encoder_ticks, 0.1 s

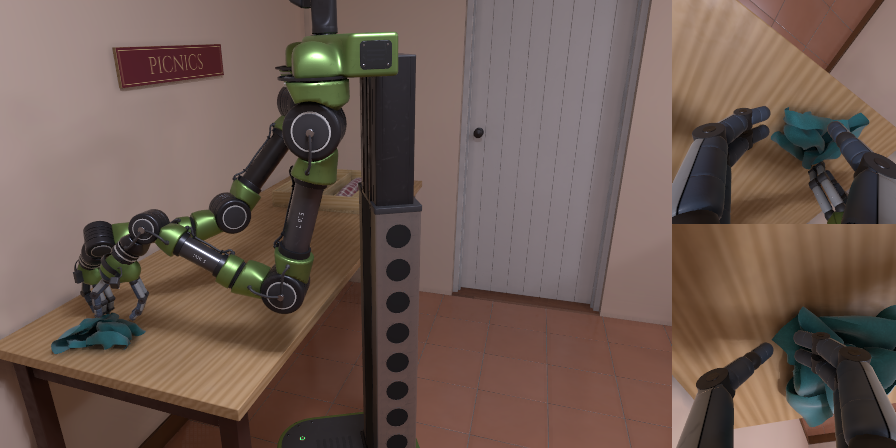R joints -21 35 60 -35 -75 -118, 691 -57 43, 1 -1 -100, -78 62 -1, 22, tips 0 -21 146, 12 19 146, -12 19 147. L joints -14 8 113 -11 -76 -167, 565 122 123, 11 0 -99, 99 0 11, 64, tips 0 58 146, 12 -23 147, -12 -23 147. Torso joints 638. Base. Camera 165 1263 726, -10 -93 -34, -99 12 -3
1812,2446,2731,1645,1199,711,22,0,-21,146,12,19,146,-12,19,147,1883,2136,3338,1925,1183,144,64,0,58,146,12,-23,147,-12,-23,147,638,0,0,2048

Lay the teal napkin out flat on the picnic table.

1811,2445,2704,1641,1225,724,22,0,-20,145,12,19,146,-12,19,146,1883,2136,3338,1925,1183,144,64,0,58,146,12,-24,147,-12,-24,147,638,0,0,2048
